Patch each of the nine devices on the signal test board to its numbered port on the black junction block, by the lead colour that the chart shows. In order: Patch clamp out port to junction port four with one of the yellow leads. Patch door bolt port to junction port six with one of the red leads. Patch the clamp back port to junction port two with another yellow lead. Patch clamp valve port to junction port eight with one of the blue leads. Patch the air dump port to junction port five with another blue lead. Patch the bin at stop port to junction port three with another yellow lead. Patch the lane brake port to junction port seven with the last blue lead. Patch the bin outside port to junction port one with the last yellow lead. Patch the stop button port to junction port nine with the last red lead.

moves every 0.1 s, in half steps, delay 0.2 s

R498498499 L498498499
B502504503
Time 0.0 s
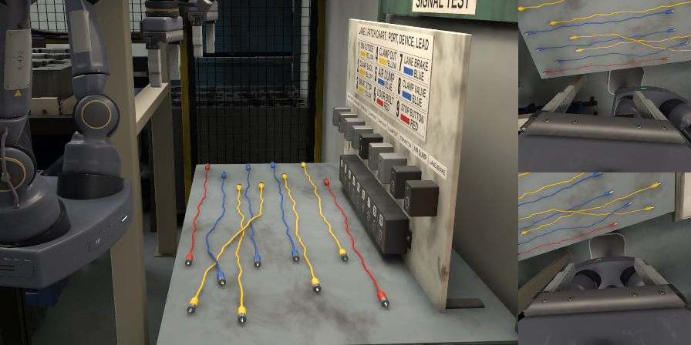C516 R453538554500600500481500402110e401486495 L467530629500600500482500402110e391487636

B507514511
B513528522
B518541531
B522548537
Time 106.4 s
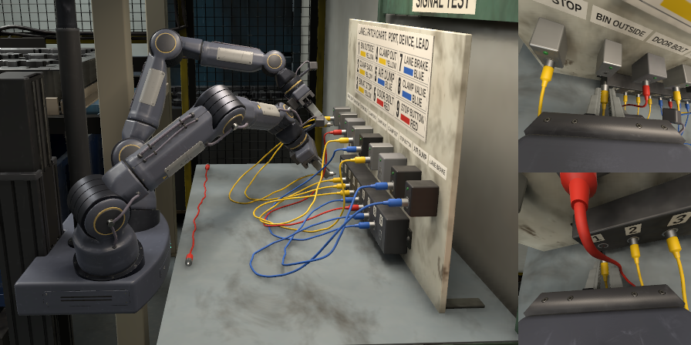C516 R553618658563574521502526403014e479557578 L552585675565574482503474404013e437530684

R520498497 L518496498
R522498499 L520496499
R524498498 L522496499
hold
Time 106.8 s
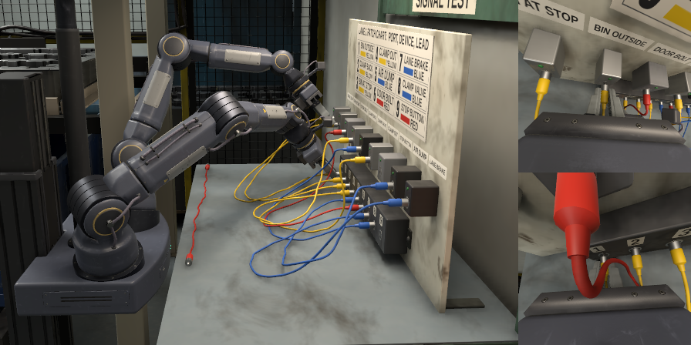C516 R557618658563575521502526403014e481561579 L557585675564575482503474403013e442533685

L510496498
R503498497 L501496498
R495498497 L493496498
R493498498 L491496498
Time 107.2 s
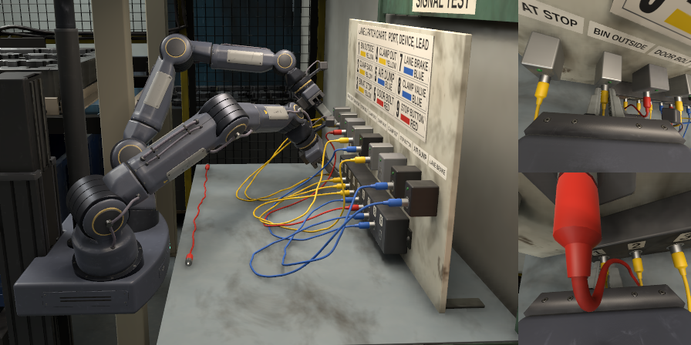C516 R558618658563575521502525403014e481562580 L558585675563575482503474403013e443533685

hold
hold
R497496497500500500511 L493494496500500500512
hold
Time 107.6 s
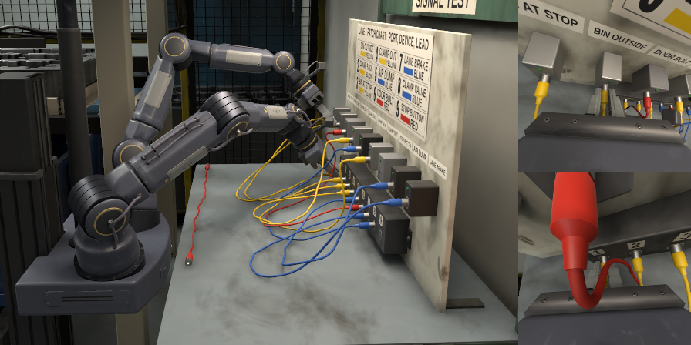C516 R558618658564574522503526403014e481560579 L558585675565574482503474403013e441532685

hold
hold
L493496498
R498500499
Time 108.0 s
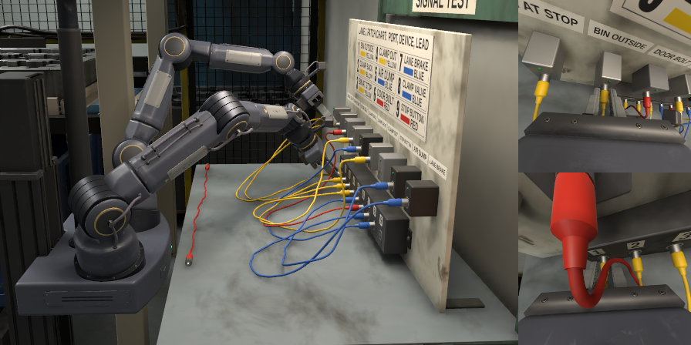C516 R558618658564574522503526403025e480560579 L557585675565574482503474404024e441532685

R494498499 L496498499
R473486498 L479486499
R450470496500500500503 L457474502
R435442487498500500500e476452475 L435464505500498500500
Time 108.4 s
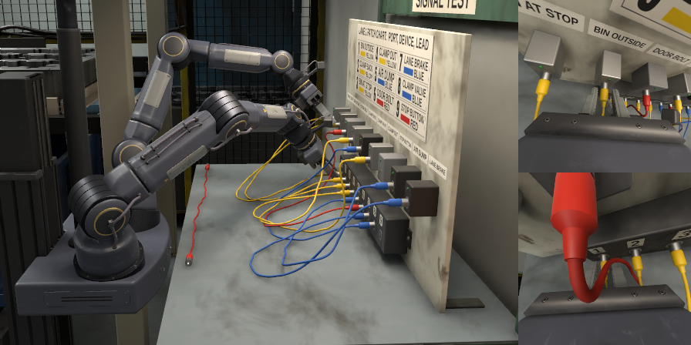C516 R557618658564574522503526403025e480560579 L556585675565574482503474404025e440532685

R436420480496500501504e470450470 L424464508502494500503
R443406477496500499500e466450469 L417476516502486501500
R448400473494500499500 L415490522504480501504
R453400466494502501500 L418502526504474501500
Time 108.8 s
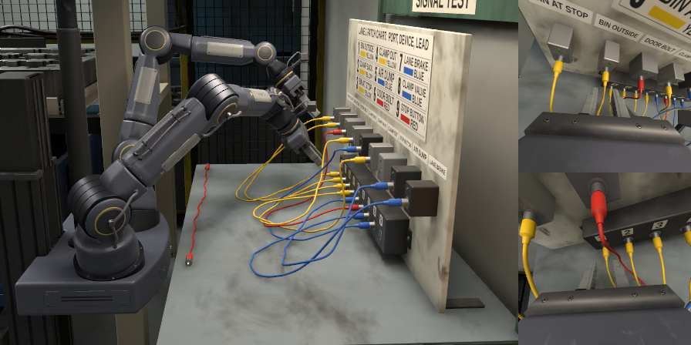C516 R544605655564574520503524403029e475550574 L543578677566574485506475403025e428528684

R453406458494506501500 L424508526505470503500
R445420443494512499500 L428512527505470503500
R438440429492518500500 L430516527505470503500
R434468415492528502500 L435518528507468502500
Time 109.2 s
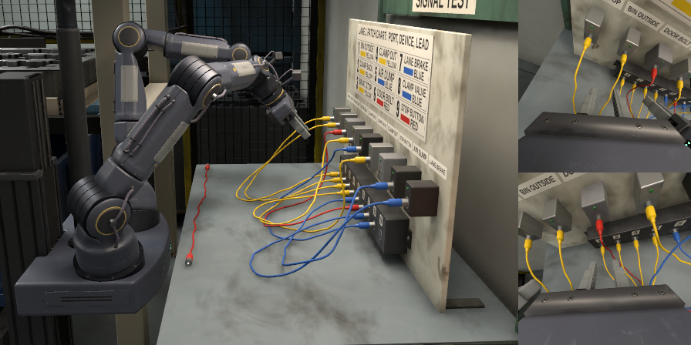C516 R534584647564575515500520402029e466540567 L526579682566575500526478406029e411525680

R433494409494534501500e457468457 L437516527507470502500
R432512403494536501500 L435518528505470503500
R433522399494538501500 L434518526505468503500
R433526399496540501500 L434518526505468503500
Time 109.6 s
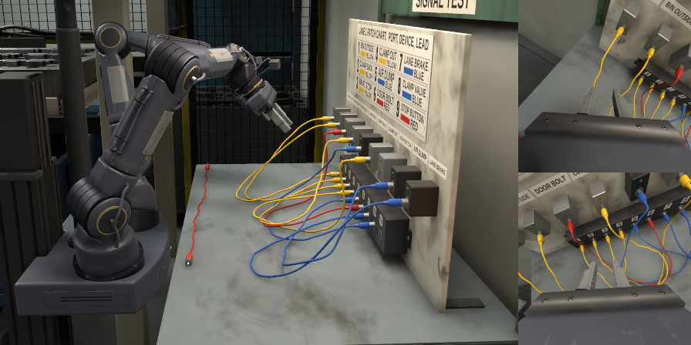C516 R520579630566576499480516403029e456531558 L512583689563575518546482413029e399524677

R433528401497538503500 L434518526503470503500
R431528401497538503500 L435518528503470503500
R429528402495540503500 L433518528505468505500
R432526403495540503500 L434516526505468505500
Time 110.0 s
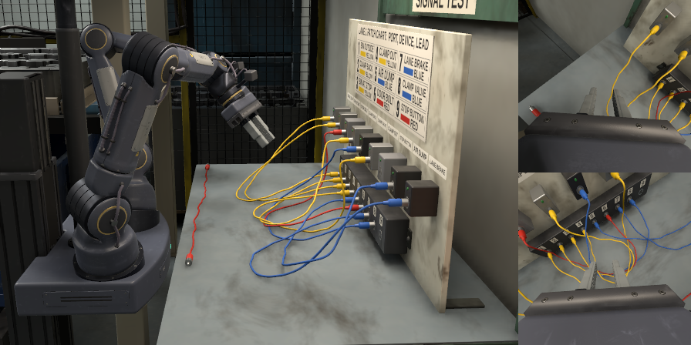C516 R506584608562576479454513412029e446526549 L498587695556576534565485426029e390525672

R431526399497540505500 L433518528503468505500
R431526399497540505500 L435518528503470505500
R433528401497538505500 L436518526503470505500
R433528401497538505500 L437520527503468503500
